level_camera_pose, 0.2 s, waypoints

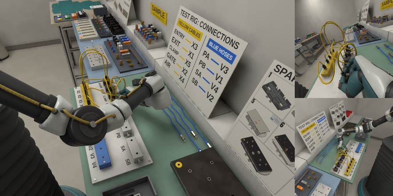R -135 574 651, -80 59 -10, -15 -3 99, 3, tips 18 33 107, 18 58 108, 6 46 62, -10 44 56, -22 42 51. Base. Camera 1480, 0 64 77, 100 0 0
R466643413420559490485497599003t500500500i500500500m500500500r500500500l500500500 B500500500

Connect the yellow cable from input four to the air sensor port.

R466644413420559490485497599000t501516491i503486491
